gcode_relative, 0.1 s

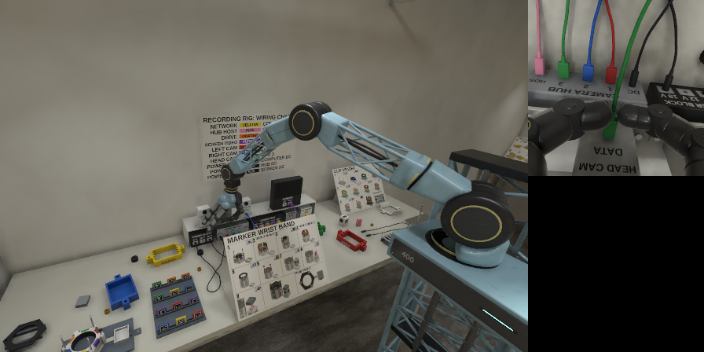R 446 -781 927, 5 -10 -99, 99 13 4, 4, tips 0 -16 158, 30 114 166, 0 11 159, -30 114 166. Base. Camera 783 259 1636, -41 -82 -39, -90 43 5

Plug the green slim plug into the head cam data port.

G91 G1 X0.0 Y1.4 Z4.0 A0.0 B0.0 C0.0 S15.7
M100 (index) 0.0 3.0 -2.7
M100 (ring) 0.0 1.4 -1.3
